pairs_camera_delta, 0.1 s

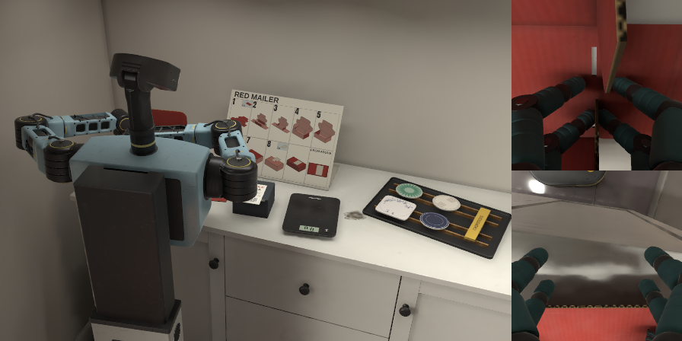R -382 90 1822, -1 86 51, -98 -10 16, 90, tips 18 -53 131, 19 53 131, -19 53 131, -19 -53 131. L -457 20 1976, -2 85 52, -98 -11 15, 24, tips 18 22 131, 19 -19 130, -19 -6 130, -19 6 130. Base. Camera 1056, 1 -86 -51

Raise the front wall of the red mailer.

R: position x=+7 y=-30 z=+15 rotation rx=+0.1 ry=-0.1 rz=+0.1 grip=+1 thumb thumb_x=+0 thumb_y=+0 thumb_z=+0 index index_x=+0 index_y=+0 index_z=+0 middle middle_x=+0 middle_y=-1 middle_z=+0 ring ring_x=+0 ring_y=+0 ring_z=+0 | L: position x=+0 y=+5 z=+3 rotation rx=-0.7 ry=-0.1 rz=+0.1 grip=+1 thumb thumb_x=+0 thumb_y=+0 thumb_z=+0 index index_x=+0 index_y=+0 index_z=+0 middle middle_x=+0 middle_y=+29 middle_z=-20 ring ring_x=+0 ring_y=-30 ring_z=-20 | base forward=+0 left=+0 turn_left=+0.0
